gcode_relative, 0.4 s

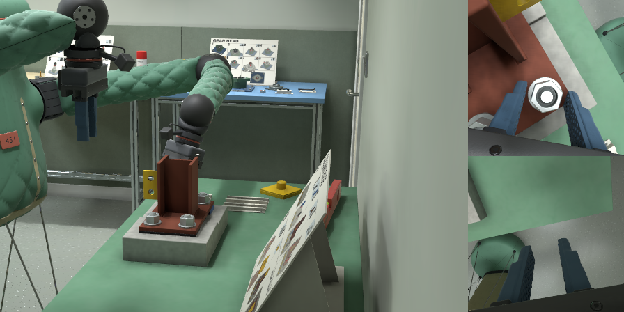R 658 -520 335, 0 0 -100, 14 -99 0, 28. L 648 -88 98, -21 -31 -93, -82 57 -1, 43. Camera 1267 -1611 602, -28 93 -24, 96 29 2

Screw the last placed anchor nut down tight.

T1 G91 G1 X-0.1 Y-0.1 Z0.0
T2 G91 G1 X-0.6 Y1.0 Z1.2 A-0.3 B0.4 C17.3 S42.6
